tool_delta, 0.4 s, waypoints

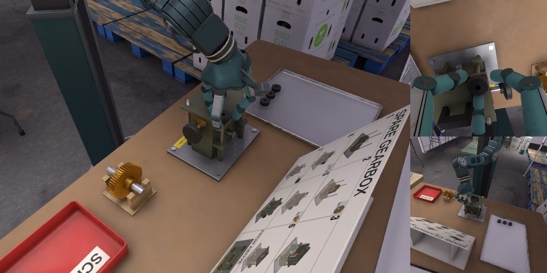R 44 410 479, 0 100 0, -98 0 -19, 42, tips 0 -29 152, 26 15 152, -25 14 152. Base. Camera 571, 1 70 71, 100 -1 0

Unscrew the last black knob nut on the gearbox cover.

R500500500500500500469t500522492i475486489m525486489 B500500500
